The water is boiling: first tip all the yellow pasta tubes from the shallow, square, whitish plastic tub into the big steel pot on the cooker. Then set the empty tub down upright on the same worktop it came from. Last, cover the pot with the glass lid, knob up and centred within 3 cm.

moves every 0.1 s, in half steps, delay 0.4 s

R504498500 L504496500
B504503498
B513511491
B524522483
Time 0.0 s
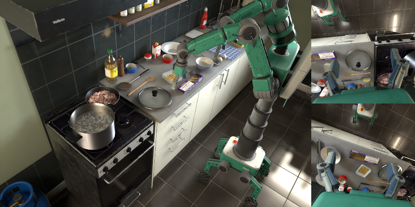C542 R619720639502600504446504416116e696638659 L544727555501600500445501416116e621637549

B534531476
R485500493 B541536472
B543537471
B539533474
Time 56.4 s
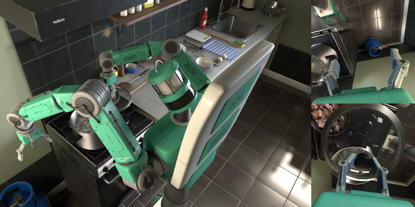C542 R442732534497600502579504439037e526671548 L379728425501600500435501424116e455637409

R460510454
R467510458
R474512467
R481510474
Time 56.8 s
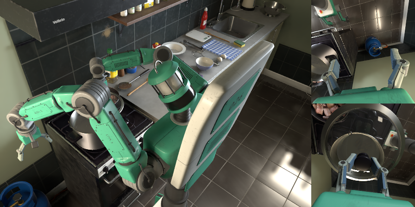C542 R432734523497600502579504439037e516676537 L379727425501600500435501424116e455637409

R490510482
R496506488
R500500496
hold
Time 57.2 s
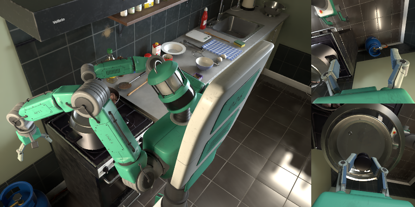C542 R423738514497600502579504439037e508683527 L379728425501600500435501424116e455637410

hold
R507494500
hold
R506496501
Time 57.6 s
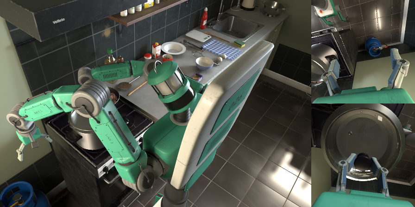C542 R420740511497600503579504439037e505686523 L379728425501600500435501424116e455637410

R505498503
R504502505
R505504503
R505506503
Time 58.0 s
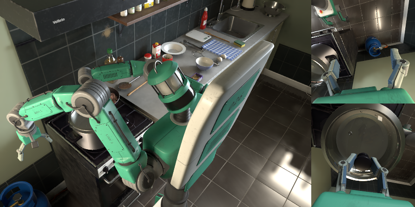C542 R420740511497600503579504439037e505686523 L379727425501600500435501424116e455637410

R505508503
R506508501
R506508501
R506508501
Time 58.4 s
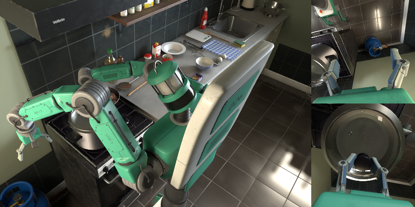C542 R420742512497600502579504439037e505687523 L379727425501600500435501424116e455637410

R506510501
R507508500
R507504500
R506500499
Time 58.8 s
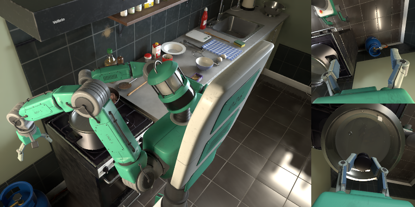C542 R420745512497600503579504439037e505688524 L379727425501600500435501424116e455637410

hold
hold
R504498500500500500540
R504498500500500500540
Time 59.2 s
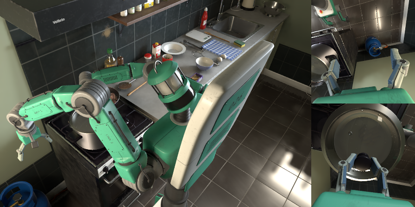C542 R420748512497600503579504439037e505689525 L379728425501600500435501424116e455637410

R504498500500500500540
R504498500500500500540
R506498499500500500522
hold
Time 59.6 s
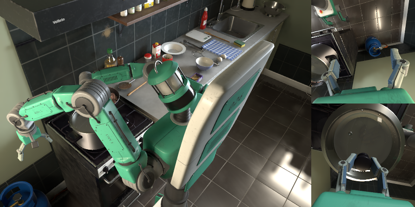C542 R420748512497600503579504439037e505689524 L380727425501600500435501424116e455637410

hold
hold
hold
hold
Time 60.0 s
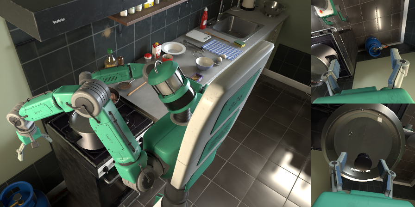C542 R420748512497600502579504439084e504689524 L379727425501600500435501424116e455637410

hold
R506498501
R510498504
hold
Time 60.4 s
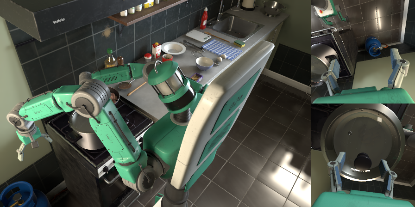C542 R420748512497600503579504439085e504689524 L380727425501600500435501424116e455637410

R508496503
hold
hold
R507486500
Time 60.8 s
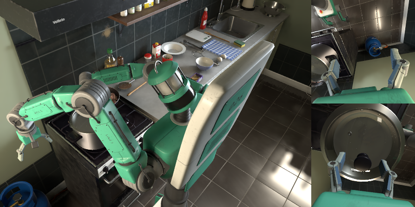C542 R420748512497600503579504439085e505689525 L379727425501600500435501424116e455637410

R509470501
R516454501
R525442502
R541432502e527458521
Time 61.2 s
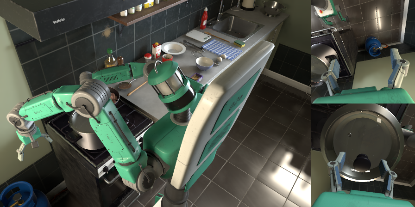C542 R421748513497600503579504439085e505689525 L380727425501600500435501424116e455637410

R556428505e538448533
R572434510e551442544
R582446512
R589458513
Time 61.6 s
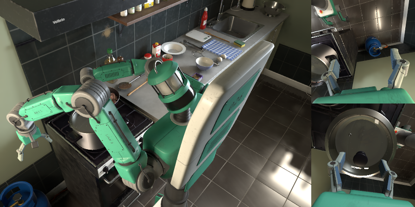C542 R423740513497600503579504439085e507683526 L379728425501600500435501424116e455637410

R590468511
R591474512
R593478513e567470544
R595482515e568474545
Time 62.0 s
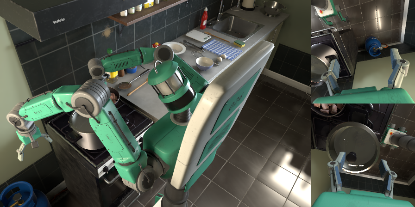C542 R436727514496600503579505439085e519670536 L380727425501600500435501424116e455637410

R598486514e569476541
R598486514e571478537
R598490514
R599494512
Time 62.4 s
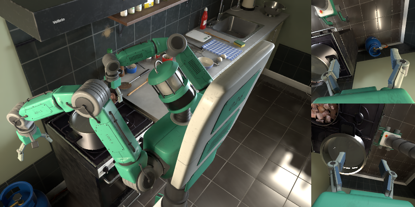C542 R454722517496600503579505439085e534659546 L380727425501600500435501424116e455637410

R597496511
R585496508
R570496509
R553496505e538506519
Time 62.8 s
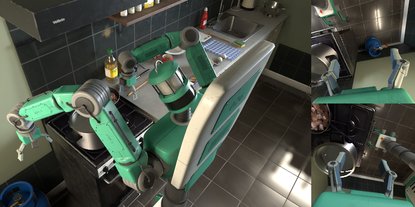C542 R474720520496600503579505439085e551654554 L380727425501600500435501424116e454637410

R540498504
R522498502
R509498501
hold
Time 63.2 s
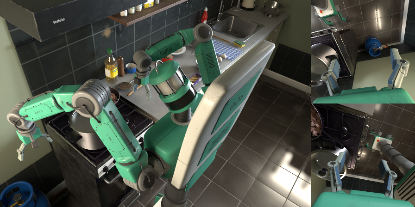C542 R491719522496600503579505439085e566651559 L380727425501600500435501424116e454637410

hold
hold
hold
R501498498
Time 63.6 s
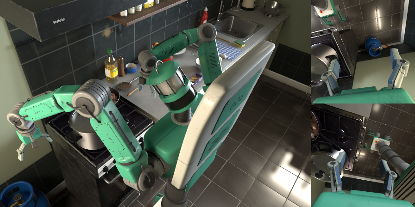C542 R496719522496600503579504439085e570652561 L380727425501600500435501424116e454637409

hold
hold
hold
hold
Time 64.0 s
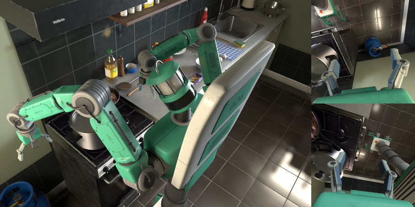C542 R496719522497600503579504439085e570652561 L380727425501600500435501424116e454637409

hold
hold
hold
hold
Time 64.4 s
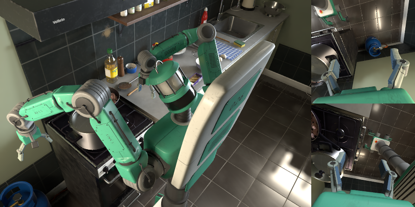C542 R496719522497600503579504439085e569652560 L380727425501600500435501424116e454637410

hold
hold
hold
hold
